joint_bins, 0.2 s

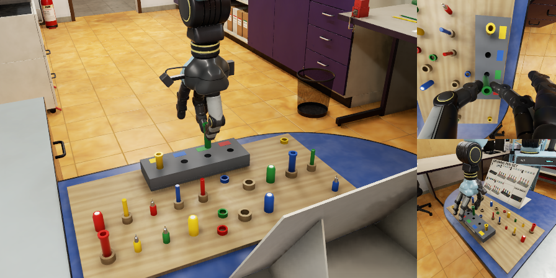R joints 23 45 -8 97 9 36 2, 682 -344 125, 3 -3 -100, 79 -61 4, 11, tips 0 -18 175, 30 96 176, 0 16 178, -30 96 176. Torso joints 530. Camera 254 378 566, 44 -75 -49, -87 -49 -3

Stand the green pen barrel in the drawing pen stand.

128 130 128 127 128 126 128 0 128 127 129 128 129 128 128 129 129 128 128 128 128
